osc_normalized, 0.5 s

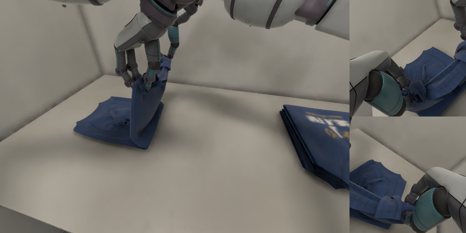R 816 35 1063, -1 0 -100, 26 97 0, 0, tips 22 50 152, 30 73 154, 6 69 153. L 616 87 1065, 1 0 -100, -39 -92 0, 4, tips 23 -49 151, 30 -73 154, 6 -74 154. Base. Head 0 40. Camera 262 1 1243, 77 0 -64, 0 -100 0

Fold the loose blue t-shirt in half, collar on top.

[0.062, 0.228, -0.012, 0.000, -0.010, -0.001, 0.99, 0.000, 0.000, 0.000, 0.000, 0.000, 0.000, 0.000, 0.000, 0.000, 0.070, 0.229, -0.022, 0.000, 0.000, 0.000, 1.00, 0.000, 0.000, 0.000, 0.000, 0.000, 0.000, 0.000, 0.000, 0.000, 0.000, 0.000, 0.000, 0.000, 0.000]
